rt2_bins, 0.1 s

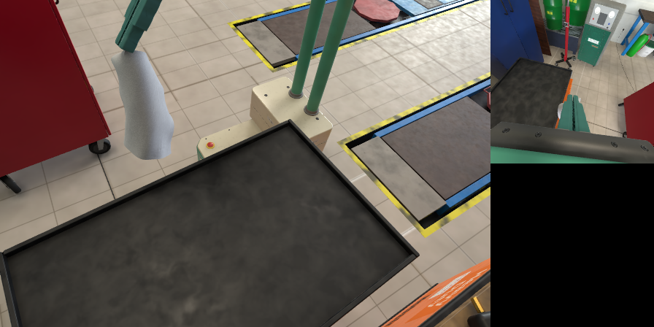R 425 397 1258, 66 12 -75, 18 -98 0, 2. Camera 506 898 1583, -33 -48 -81, -87 50 6

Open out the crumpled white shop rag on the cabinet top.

0 128 128 128 128 128 128 249
